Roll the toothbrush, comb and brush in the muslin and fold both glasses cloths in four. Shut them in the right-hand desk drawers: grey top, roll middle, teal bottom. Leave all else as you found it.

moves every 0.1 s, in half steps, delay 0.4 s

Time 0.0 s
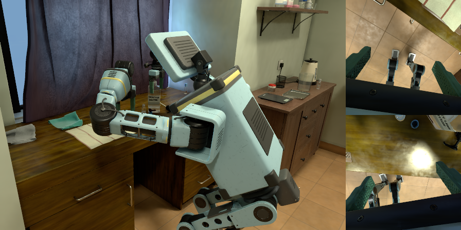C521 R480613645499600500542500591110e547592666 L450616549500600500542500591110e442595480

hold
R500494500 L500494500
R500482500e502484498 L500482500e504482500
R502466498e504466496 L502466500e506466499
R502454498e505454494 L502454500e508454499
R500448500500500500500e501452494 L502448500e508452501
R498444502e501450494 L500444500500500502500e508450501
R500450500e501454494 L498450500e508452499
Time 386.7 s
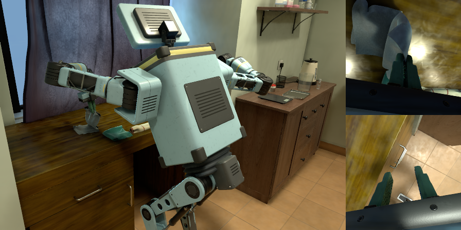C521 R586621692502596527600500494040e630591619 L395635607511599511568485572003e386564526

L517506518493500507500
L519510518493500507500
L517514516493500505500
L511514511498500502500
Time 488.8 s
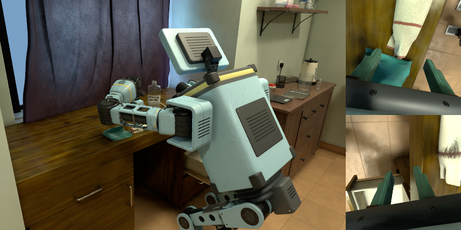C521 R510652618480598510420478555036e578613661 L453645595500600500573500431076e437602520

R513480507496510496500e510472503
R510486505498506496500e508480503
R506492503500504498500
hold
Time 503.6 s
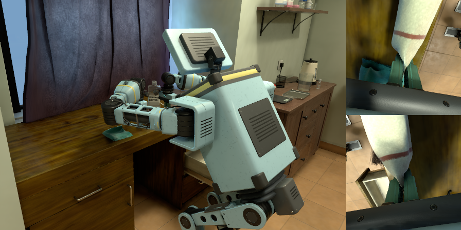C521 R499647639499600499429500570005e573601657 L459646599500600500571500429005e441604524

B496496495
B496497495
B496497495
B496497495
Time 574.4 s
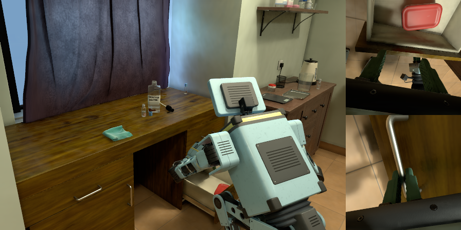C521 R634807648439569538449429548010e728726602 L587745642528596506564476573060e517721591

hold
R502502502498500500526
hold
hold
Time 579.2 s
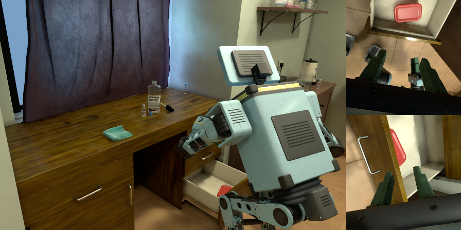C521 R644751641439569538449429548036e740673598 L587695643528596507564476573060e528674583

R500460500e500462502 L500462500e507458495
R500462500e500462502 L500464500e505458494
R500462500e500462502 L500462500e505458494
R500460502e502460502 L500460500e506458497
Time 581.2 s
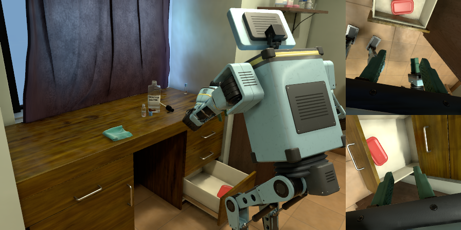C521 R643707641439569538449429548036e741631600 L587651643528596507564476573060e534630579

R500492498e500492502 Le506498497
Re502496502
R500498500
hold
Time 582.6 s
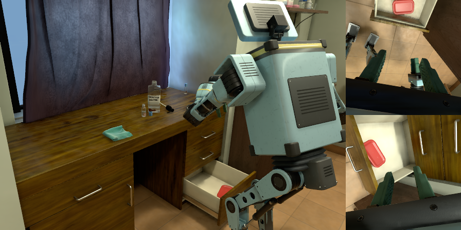C521 R638702640438569537448429547036e735624601 L582647641528596506563477574060e531624574

B510532522
B511534523
B512536524
B512538525
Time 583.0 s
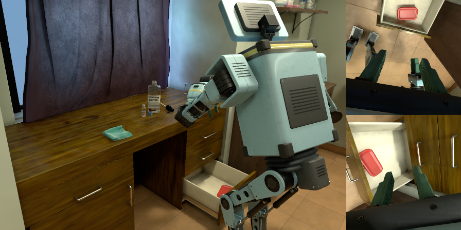C521 R622702639436569534446429544036e720624605 L565646637528596508559477577060e517624567

B512539526
B512539526
B512539526
L500500500 B512538525
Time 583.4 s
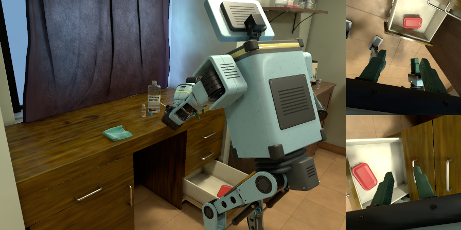C521 R600702635434569529443429541036e699624608 L543646629527596510553476581060e500624556

B512537524
B511535523
B510533522
B510531521
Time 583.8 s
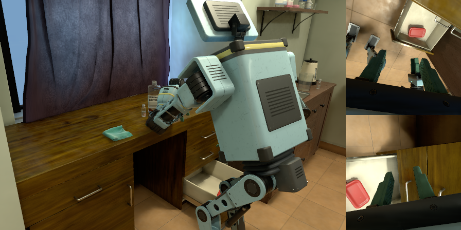C521 R575702629432569524440429536036e676624610 L519646619526596512547476585060e482624542

B509528519
B508525517
B507522514
B506518512
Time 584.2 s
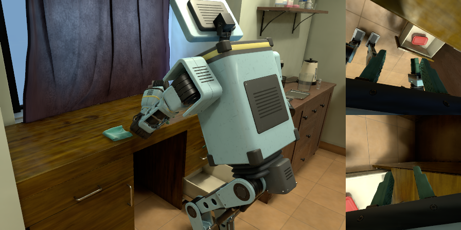C521 R554702622431569519437429532036e657624610 L499646608526596514541476588060e467624529

B504513509
R500500502498500500500 B503509506
B502505503
R502500500
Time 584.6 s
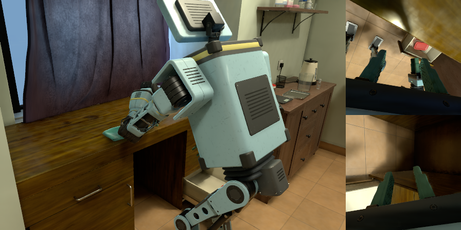C521 R538702615430569516436429528036e644624609 L484646598525596515536476590060e458624520

hold
hold
hold
hold
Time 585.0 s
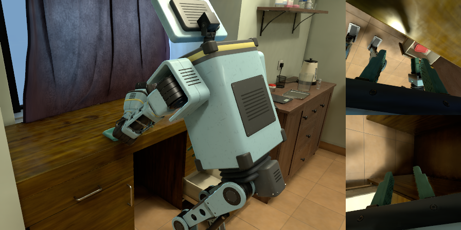C521 R535702614430570514435429528036e640624609 L480646596525596515535476591060e455624518

L471496489500506504496e469480487
L443492481499510506500e440458475
L430492474499512508496e435452468
L432492470499512508496e453466468
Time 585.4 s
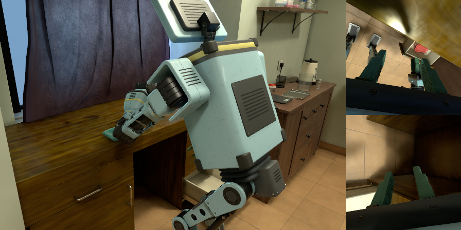C521 R535702614430570514435429528036e640624609 L481646596525596515535476591060e455624518

L434492470499512508500e467476469
L432490474499510508496
L432492474499512508500
L432492472499512508496
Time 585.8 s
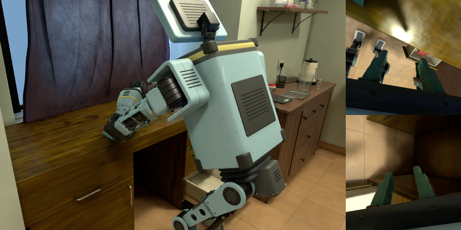C521 R535702614430570514435429528036e640624609 L468645591520597513544479587052e444616512

L426494469499514508500
L421498467499514506496
L414500468501514506500
L412500470501516508500
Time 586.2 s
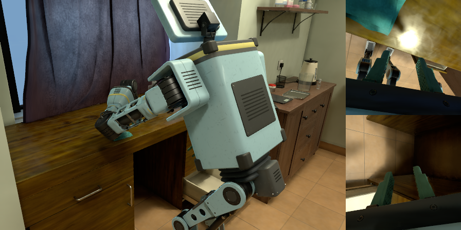C521 R535702614430570514435429528036e640624609 L453643585516598511553482583044e438612505

L412498470501516508500
L422498471501514506500
L452500480502508504500
L485500493500504502503
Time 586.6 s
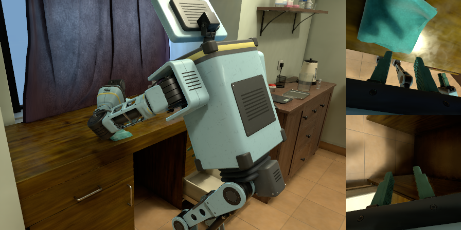C521 R535702614430570514435429528036e640624609 L438643579513599510561484578040e433607498

L500500500
L500500500500500500496
L500500500
hold
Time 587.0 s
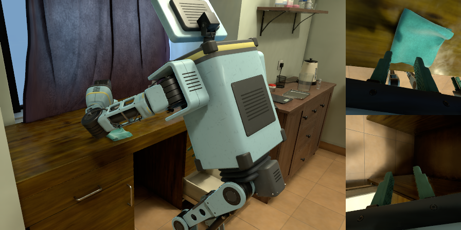C521 R535702614430570514435429528036e640624609 L424643574510599510568486572040e431605494

hold
L500500500
hold
L500502500
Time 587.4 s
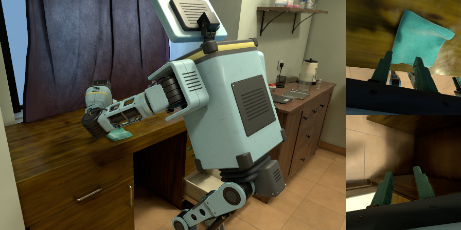C521 R535702614430570514435429528036e640624609 L424643574510599510568486572038e431605494

L498514502500502500500
L494526503500506500500
L493532505500510500500
L495532506500510500500
L495532506500510500500
L495530506500508500500
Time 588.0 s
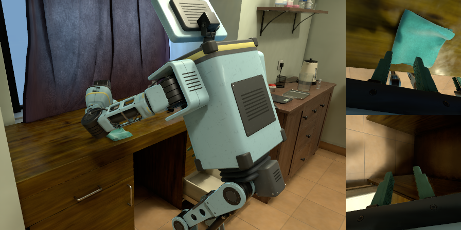C521 R535702614430570514435429528036e640624609 L424645575510599510570486570038e431606494

L496526504500506502500
L498522502
L500520500500500500500
L500522500
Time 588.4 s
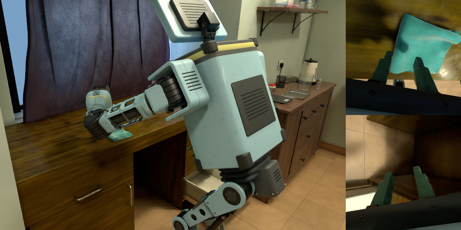C521 R535702614430570514435429528036e640624609 L423651576511599509574486566038e433607496

L500522502
L500518502
L500510500
L500504500
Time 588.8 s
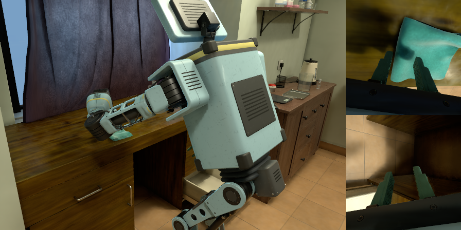C521 R535702614430570514435429528036e640624609 L422657576511599509575486564038e434609496

hold
hold
L500502500500500500496
hold
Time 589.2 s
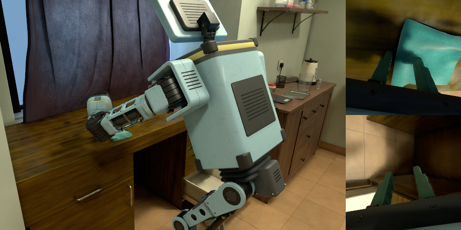C521 R535702614430570514435429528036e640624609 L422659576511599509575486564038e434610496

L500500500500500500496
hold
L500500500500500500496
hold
L500500500500500500496
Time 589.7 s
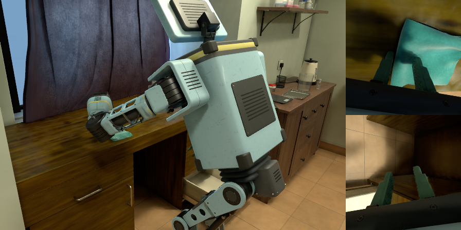C521 R535702614430570514435429528036e640624609 L422659576510599509575486564030e434610496

hold
L500500500500500500497
hold
hold
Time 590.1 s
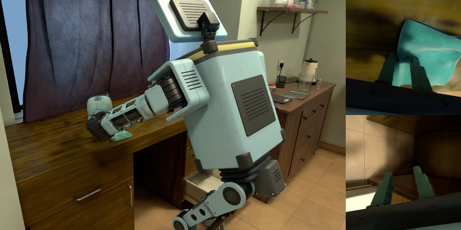C521 R535702614430570514435429528036e640624609 L422660576510599509575486564022e434610496

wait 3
L500500500500500500496
hold
L500500500500500500496
hold
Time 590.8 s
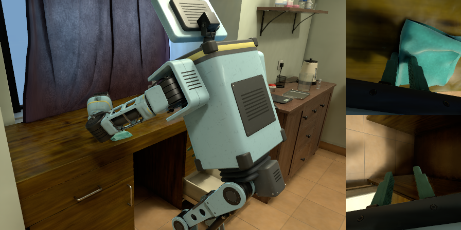C521 R535702614430570514435429528036e640624609 L422659576510599509575486564019e434610496

L500502500500500500497
hold
L500506500500500500497
hold
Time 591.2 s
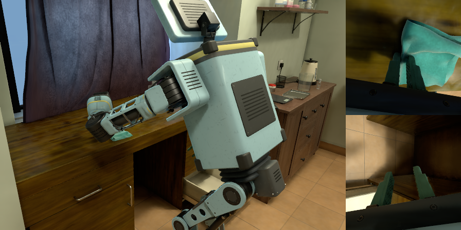C521 R535702614430570514435429528036e640624609 L422659576510599509575486564012e434610496

L500508498
hold
L500508498498500500497
L500508498498500500505e496496500
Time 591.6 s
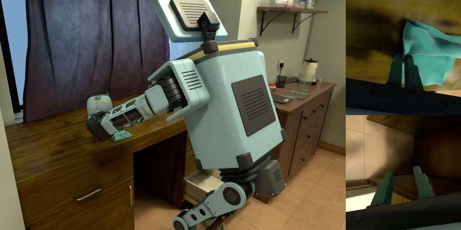C521 R535702614430570514435429528036e640624609 L423659577510599509575486564007e434610496

L500512498498500500505
L500510498500500500505
hold
L498510498498500500500
hold
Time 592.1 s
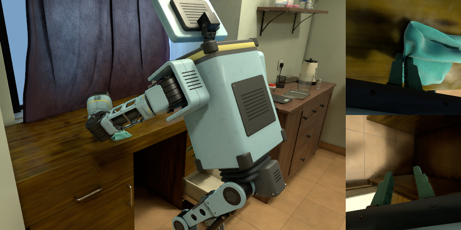C521 R535702614430570514435429528036e640624609 L423658577510599509575486564005e433609496

hold
hold
hold
L500504498
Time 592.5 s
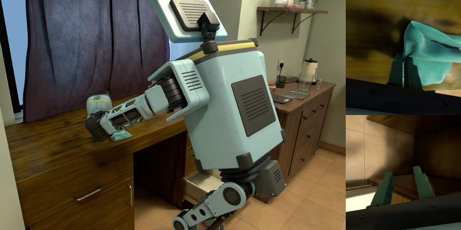C521 R535702614430570514435429528036e640624609 L423658577511599510575485564005e433609496

L502496500
L502492500
L502486502
L502484504
L502484504500500500505
L504484504
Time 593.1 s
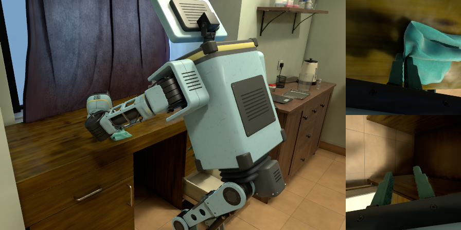C521 R535702614430570514435429528036e640624609 L423657577511599509575486564004e433608496

L504484504
L504486504
L504486504
hold
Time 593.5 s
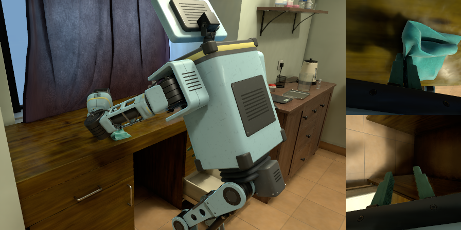C521 R535702614430570514435429528036e640624609 L423654577510599509575486564003e433607497

hold
hold
hold
L500508498
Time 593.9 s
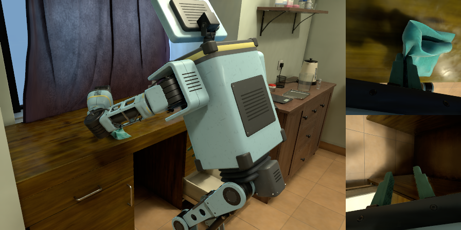C521 R535702614430570514435429528036e640624609 L424651578511599509575486564003e432606498

L498518498
L496524498
L496522498
L498518498
L498514498
L500512500
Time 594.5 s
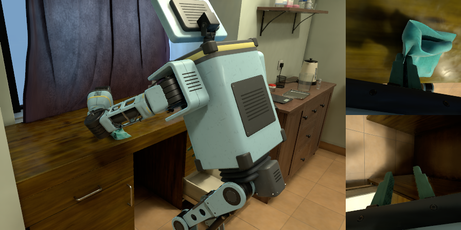C521 R535702614430570514435429528036e640624609 L424653578511599509575486564003e433608498

L500512500
L500514500
L498516500
hold
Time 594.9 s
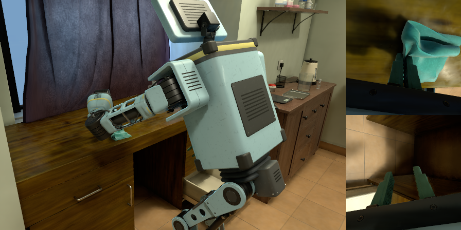C521 R535702614430570514435429528036e640624609 L423657578511599509575486564004e433608497

hold
hold
L502512498498500500540
hold
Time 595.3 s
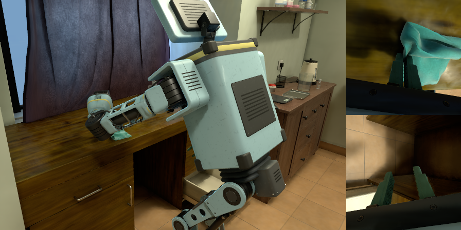C521 R535702614430570514435429528036e640624609 L423658578510599510575486564004e434609497

hold
hold
hold
hold
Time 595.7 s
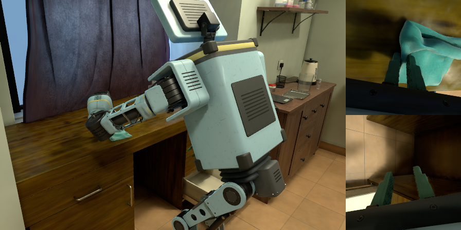C521 R535702614430570514435429528036e640624609 L423659578511599509575486564034e434609497

hold
hold
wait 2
L498490500
L498480500
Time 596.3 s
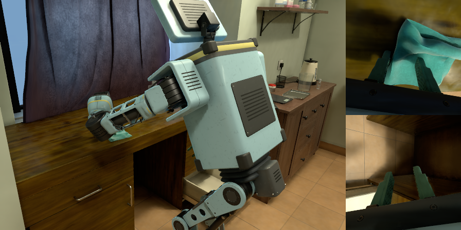C521 R535702614430570514435429528036e640624609 L423659578511599509575486564044e434609497

L498474498
L500476498
L510474505500500502500
L519472510495500506500
L525470512493500505500
L523470512495500506500
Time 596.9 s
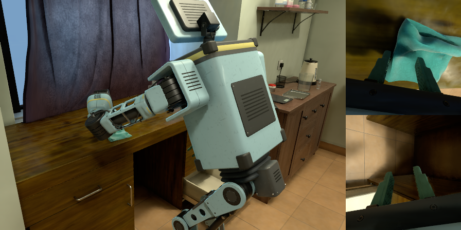C521 R535702614430570514435429528036e640624609 L423655577511599509575486564044e433608497

L521470512495500506500
L519472510495500506500
L512482505496500504500
L504494502
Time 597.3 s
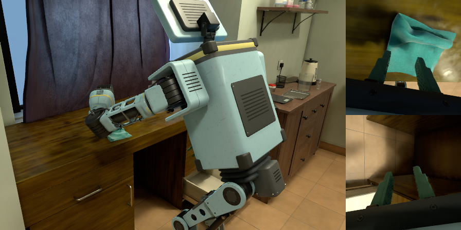C521 R535702614430570514435429528036e640624609 L427648580507600506576491565044e433606500

hold
hold
L484500519500498502522
L468502539498498502500
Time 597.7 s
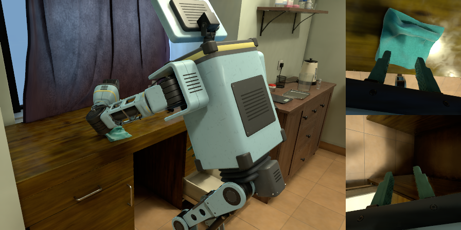C521 R535702614430570514435429528036e640624609 L430644581504600503576495565044e433604503

L460502549498498504500
L460502547498496504500
L458502546498496504500
L460504545498498504500
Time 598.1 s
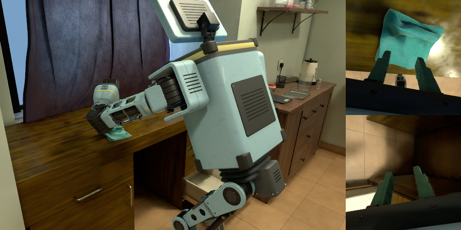C521 R535702614430570514435429528036e640624609 L427644584503600503575496566058e434603508

L471514534
L482526524
L488532519
L490530517500500502500
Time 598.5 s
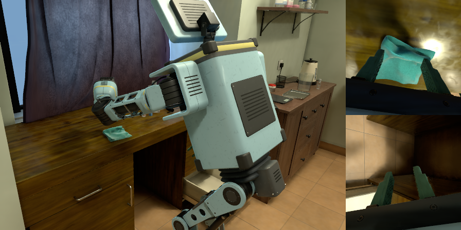C521 R535702614430570514435429528036e640624609 L419645594501600500574499567066e437598520

L493528509
L498526504
L500526500
L500526500
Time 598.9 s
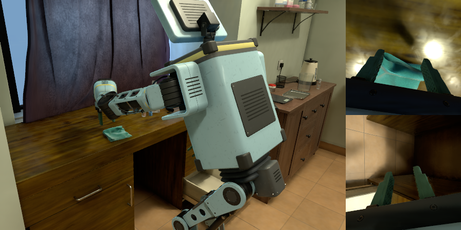C521 R535702614430570514435429528036e640624609 L415650599500600500574500568066e441597527

L500526500
L500524500
L500516500
hold
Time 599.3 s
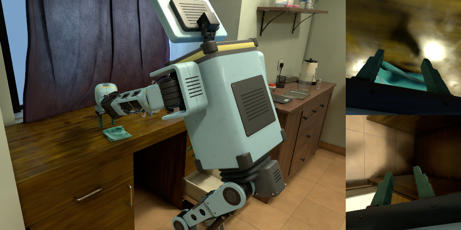C521 R535702614430570514435429528036e640624609 L414656600500600500574500568066e442598528

L500500500
hold
hold
L505498494e493498489
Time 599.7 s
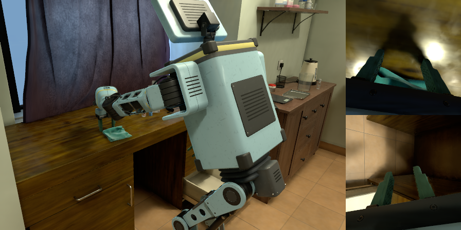C521 R535702614430570514435429528036e640624609 L414660600500600500574500567066e443599528

L509498489e488502481
L509500487
L511502489
L509500491
L511500489
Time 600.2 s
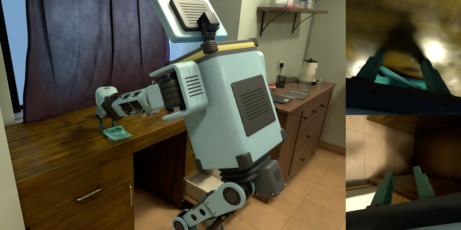C521 R535702614430570514435429528036e640624609 L415660598500600500574500568066e442599526

L511500487
L513500487
L515500487
L513502487
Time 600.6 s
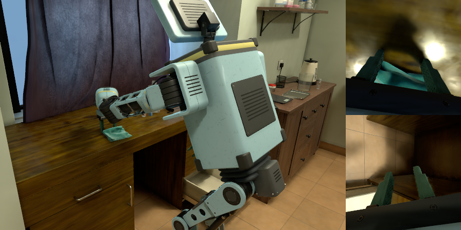C521 R535702614430570514435429528036e640624609 L417660596500600500574500568066e440601523

L511502487
L513500487
L513500485
L511500487
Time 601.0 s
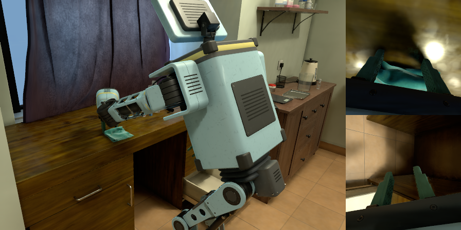C521 R535702614430570514435429528036e640624609 L420660594500600500574500568066e439604518

L507500493
hold
hold
L500500500
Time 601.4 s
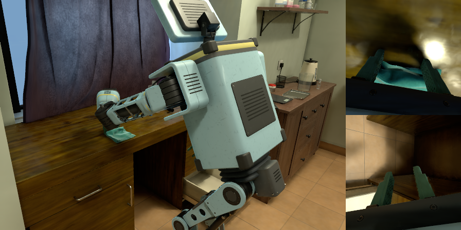C521 R535702614430570514435429528036e640624609 L423660591500600500574500567066e438605515

L502500498
L507500495
L513500489
L515498487
L513500485
L513500485
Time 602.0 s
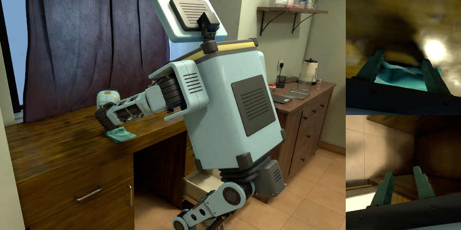C521 R535702614430570514435429528036e640624609 L424660590500600500574500568066e438606514

L515500485
L515500485
L513500485
L507500491
